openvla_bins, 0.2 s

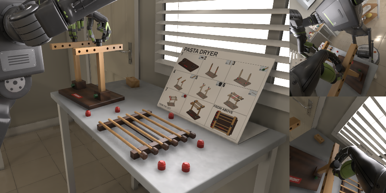R -204 -253 1051, 0 94 33, 82 -19 54, 29, tips 14 26 124, 24 70 125, 5 69 125, -10 42 56, -22 42 51. L -357 -307 1211, 1 95 32, -10 -32 94, 29, tips 15 -25 124, 24 -69 126, 6 -68 125, -10 -43 56, -22 -41 51. Base. Camera 401, 0 -95 -33

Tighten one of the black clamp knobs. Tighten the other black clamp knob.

128 128 128 128 94 116 116 128 122 128 128 133 128 128 133 128 128 128 129 128 127 129 128 128 128 128 94 117 113 128 133 128 128 123 128 128 123 128 128 129 130 127 128 129 128 128 128
